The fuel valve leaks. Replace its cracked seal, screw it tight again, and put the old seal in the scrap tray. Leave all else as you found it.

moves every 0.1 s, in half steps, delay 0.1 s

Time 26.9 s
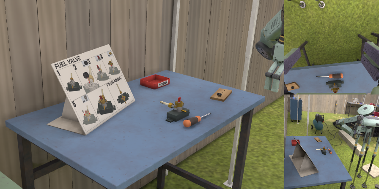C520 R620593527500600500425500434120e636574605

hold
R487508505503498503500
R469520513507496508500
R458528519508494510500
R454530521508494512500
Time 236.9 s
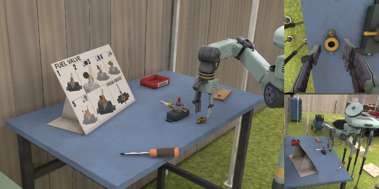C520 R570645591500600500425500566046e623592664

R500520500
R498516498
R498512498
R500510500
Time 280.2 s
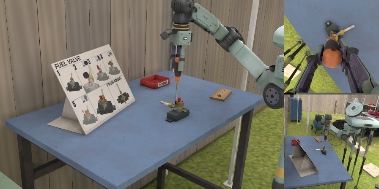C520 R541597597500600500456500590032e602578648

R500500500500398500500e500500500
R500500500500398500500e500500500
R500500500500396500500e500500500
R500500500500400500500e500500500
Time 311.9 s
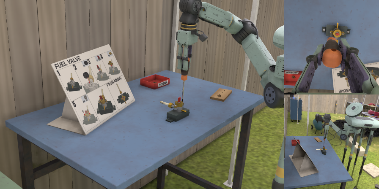C520 R549598606500600500433500426032e620569652

R500504500500600500500e500502502
R500504500500600500500e500502502
R498504502500598500500e500502500
R498504502498602500500e500502500
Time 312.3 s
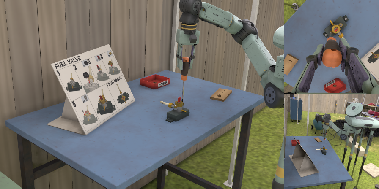C520 R549598606500600500400500492032e620570652

R500504500500600500500e497506503
R500504500500602500500e500500502
R500504500500602500500e502498500
R500504500500598500500e498506502
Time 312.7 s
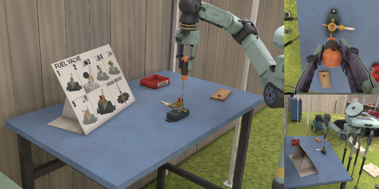C520 R549598607500600500422500563032e620570652

R500504500500600500500e495508503
R500504502498598500500e502498502
R500504502498600500500e502500502
R500504500500600500500e497506503
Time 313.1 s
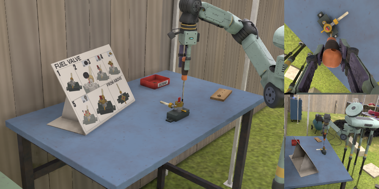C520 R549598607499600500486500599032e620570652

R500504500500602498500e496504501
R500504500500600500500e500502500
R500502500500602500500e502500500
R500502500500600500500e502500500
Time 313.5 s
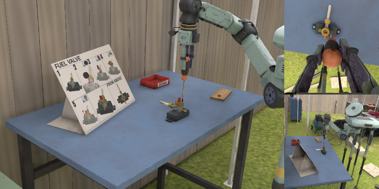C520 R549598607500600500559500581032e620570652

R500502500500600500500e500500502
R500502498500600500500e497506505
R500504498500598500500e502500500
R500504500500600500500e506496499
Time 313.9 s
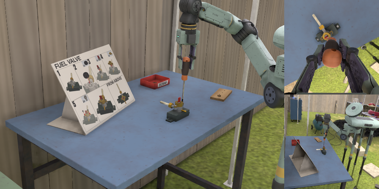C520 R549598607500600500598500518032e620570652

R500504500498596500500e513486495
R500502500498572500500e510490498
R500502500500544500500e497506503
R500500500500516500500
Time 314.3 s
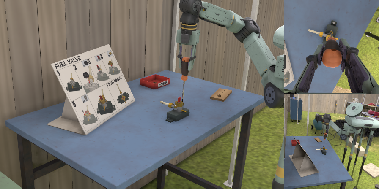C520 R549598607500600500591500458032e622568651

R498498500500498500500
R500494500500492500500
R500492500500492500500
R500492500
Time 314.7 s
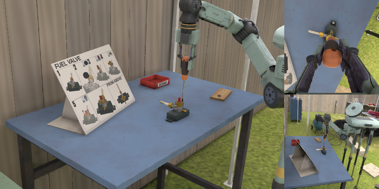C520 R549597607500600500590500457032e621569651

R500492500
hold
hold
hold
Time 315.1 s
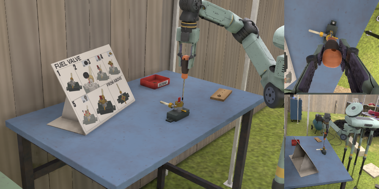C520 R549596607500600500591500458032e621568651

R500500500500456500500
R500500500500414500500e467544517
R498500502500400500500
R498500502500400500500e471536508
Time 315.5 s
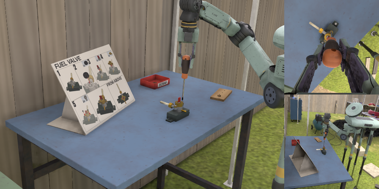C520 R549596607500600500600500499032e617573653

R500500500500396500500e486516503
R500500500502398500500e496502499
R500500500502398500500e500498500
R500500500500400500500e502500500
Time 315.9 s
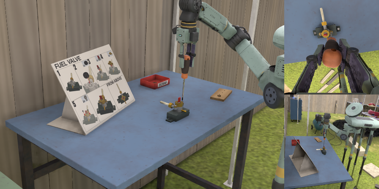C520 R549596607500600500572500570032e613578654

R500500500498400500500e502500500
R498500500500398500500e500500500
R498500498500400500500e498500500
R500500498500398500500e500500500
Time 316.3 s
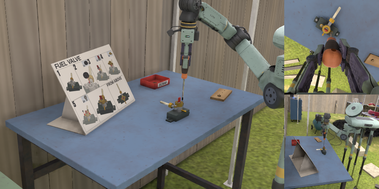C520 R549596607500600500504500600032e613578654

R500500500500396500500e500500500
R500500500500396500500e500500500
R500500498500396500500e500500500
R500500498500396500500e500500500
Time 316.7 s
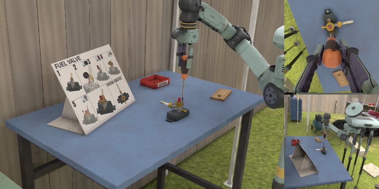C520 R549597607500600500432500573032e613578654

R500498500500398500500e500500500
R500500500500400500500e500500500
R502500500500398500500e500500500
R502500500500398500500e500500500
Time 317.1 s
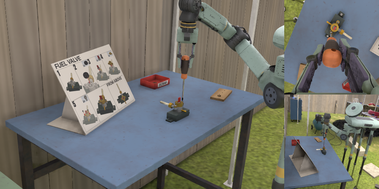C520 R549597607500600500400500505032e613578654

R502500500500396500500e500500500
R500500500500396500500e500500500
R500500500500400500500e502498500
R500500498500402500500e500500500
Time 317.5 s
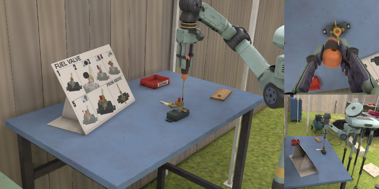C520 R549597606500600500425500433032e613578654

R502500500500430500500e500502500
R500502500500462500500
R500504500500484500500
R500506500
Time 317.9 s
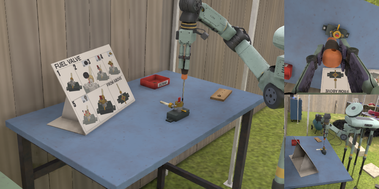C520 R549597606500600500462500408032e613579654

R500506500
R500504500500502500500
R500504500500512500500e508490500
R500502500500528500500
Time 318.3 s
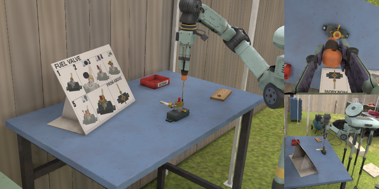C520 R549598606500600500461500408032e613580655

R500502500500558500500
R498502500500586500500
R500502500500596500500
R500502500500602500500e520474490
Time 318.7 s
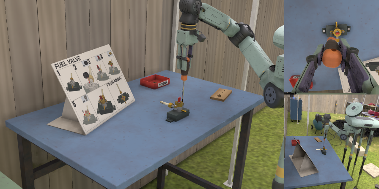C520 R549598606500600500421500438032e617574653

R498502500500600500500e503496497
R498502500500602498500e503494497
R498502500500600500500e502496500
R500502500500600500500e498504502
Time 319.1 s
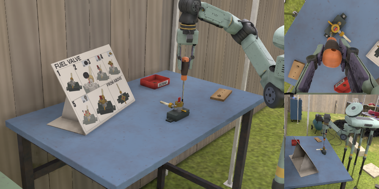C520 R549598607500600500400500510032e620570652

R500502500500600500500e498504502
R500502500500598500500e500502502
R500502500500598500500e502502502
R500502502500600500500e502500500
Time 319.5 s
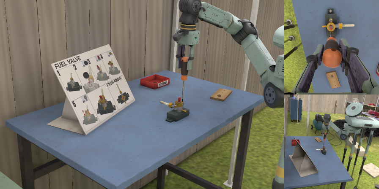C520 R549598607500600500434500575032e620570652

R500502502500602500500e502502502
R500502500500600500500e497506503
R500502500500600500500e502498500
R500502500500600500500e504496499
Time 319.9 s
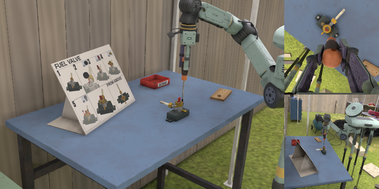C520 R549598607500600500505500600032e620570652

R500502500500600500500e500504502
R500502500500600500500e497508505
R500502500498600500500e504498501
R502502500498602500500e504498501
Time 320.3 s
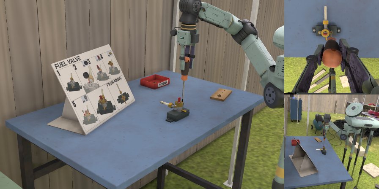C520 R549598607500600500572500569032e620570652

R502502500500600500500e498504502
R500502500500598500500e498504502
R500502500500602498500e500502500
R500502500500596500500
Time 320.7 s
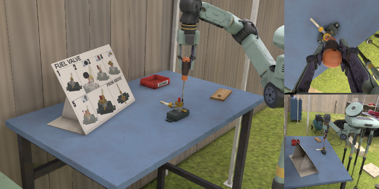C520 R549598607500600500600500499032e620570652

R500502500500574500500e518476490
R500502500500544500500
R500500500
R500498500500496500500
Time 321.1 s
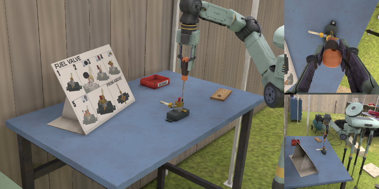C520 R549598607500600500589500454032e623566650

R500496500500490500500
R500492500500494500500
R500492500
R500492500500498500500
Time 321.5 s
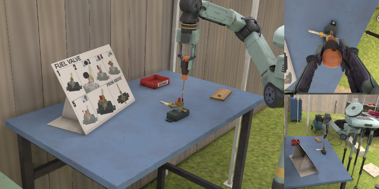C520 R549597607500600500591500458032e623566650

hold
hold
hold
R500500500500458500500
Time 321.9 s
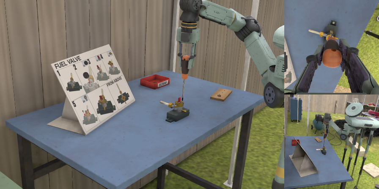C520 R549597607500600500591500458032e623566650

R500500500500414500500e465546520
R498502500500400500500
R498502500500396500500
R498500500502398500500
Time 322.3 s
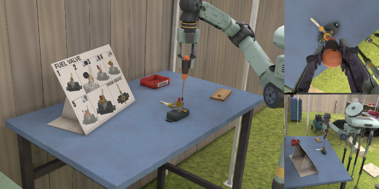C520 R549597607500600500598500518032e617573653

R498498500502400500500e484516501
R500500500500398500500e498500498
R500500500500398500500e502498500
R500500500500398500500e500500500
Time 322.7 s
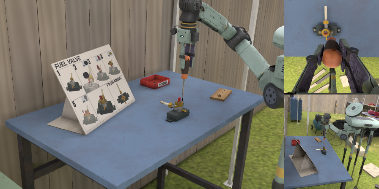C520 R549597607500600500558500582032e613578654

R498500500500398500500e500498500
R500498500500398500500e500498500
R500498500500400500500e500500500
R500500500500398500500e500502500
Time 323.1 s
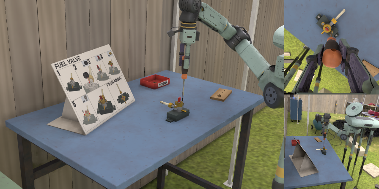C520 R549597607500600500484500599032e613578654

R500500500500396500500e500500500
R500500498500398500500e502498500
R500500498500398500500e500500500
R500500500500398500500e500500500
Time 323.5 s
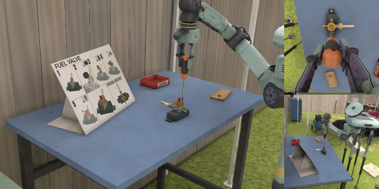C520 R549597607500600500419500559032e613578654

R500500500500396500500e500500500
R502500500500398500500e500500500
R502500500500398500500e500500500
R500498500500398500500e502498500
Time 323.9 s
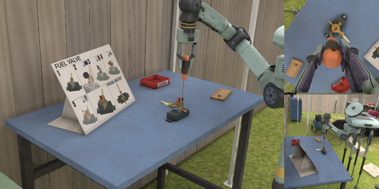C520 R549597607500600500401500486032e613578654

R500498500500396500500e502498500
R502500500500398500500e500500500
R502500500500402500500e500500500
R500502500500432500500e500500500
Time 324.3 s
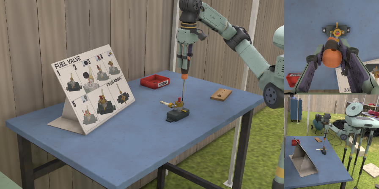C520 R549597606500600500439500421032e613578654

R500502500500462500500
R500504500500484500500
R500504500
R500504500
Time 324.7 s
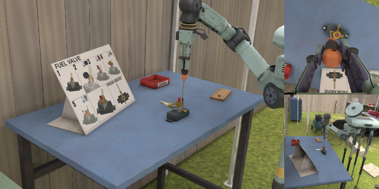C520 R549597607500600500462500407032e613579655

R500504500500502500500
R500504500500512500500
R500504500500528500500
R500502500500558500500
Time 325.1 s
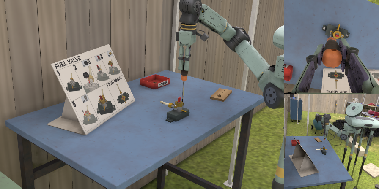C520 R549598606500600500456500410032e613579655

R498502500500584500500e532456487
R498502498500598500500
R500502500500600500500e518474490
R500502500500600500500e502498500
